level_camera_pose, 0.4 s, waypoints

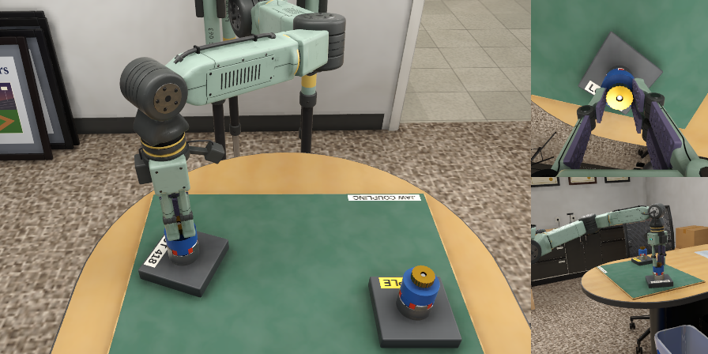R -150 554 556, 1 100 0, 25 0 -97, 33. Base. Camera 674, -1 64 77, 100 1 0
R462639389501600500525500403033 B500500500

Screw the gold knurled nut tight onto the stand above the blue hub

R462639389500600500442500418023
